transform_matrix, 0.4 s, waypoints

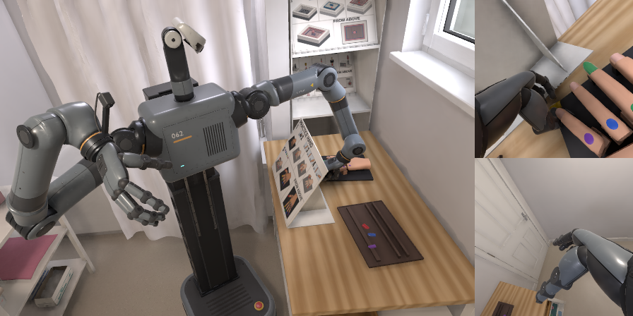R 449 -188 575, 23 77 -59, 88 -43 -22, 96, tips 17 -13 122, 29 106 123, 6 107 125, -18 107 121. L 87 567 12, 0 0 -100, 58 82 1, 8, tips 17 -29 108, 25 -63 109, 6 -44 75, -13 -40 67. Base. Camera 965 -244 953, -76 33 -56, 46 88 -11
right matrix: 0.422 0.876 0.233 0.449 0.469 -0.431 0.771 -0.188 0.776 -0.217 -0.592 0.575; gripper: 0.096; thumb: 0.017 -0.013 0.122; index: 0.029 0.106 0.123; middle: 0.006 0.107 0.125; ring: -0.018 0.107 0.121
left matrix: -0.816 0.578 0.002 0.087 0.578 0.816 0.005 0.567 0.001 0.005 -1.000 0.012; gripper: 0.008; thumb: 0.017 -0.029 0.108; index: 0.025 -0.063 0.109; middle: 0.006 -0.044 0.075; ring: -0.013 -0.040 0.067
base: 0.000 0.000 0.000

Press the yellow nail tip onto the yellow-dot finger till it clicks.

right matrix: 0.422 0.876 0.232 0.449 0.469 -0.430 0.771 -0.186 0.776 -0.217 -0.593 0.576
left matrix: -0.816 0.577 0.001 0.087 0.577 0.816 0.002 0.567 0.000 0.002 -1.000 0.010; gripper: 0.001; thumb: 0.017 -0.032 0.108; index: 0.025 -0.055 0.109; middle: 0.006 -0.044 0.074
base: 0.000 0.000 0.001
